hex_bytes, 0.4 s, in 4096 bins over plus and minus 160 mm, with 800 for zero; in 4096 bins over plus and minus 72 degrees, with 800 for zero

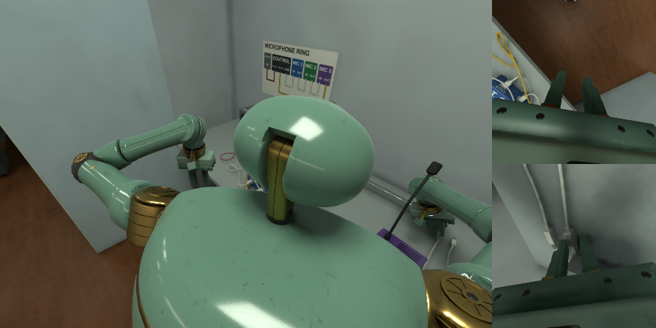R 664 681 486, 46 87 -18, -67 47 58, 19. L -166 509 573, 0 100 0, -99 0 13, 27. Base. Camera 1507, -1 60 80, 100 2 0

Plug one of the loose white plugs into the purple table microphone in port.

80E7DB86F7F97F27FAD44800800800800800800C00800800800
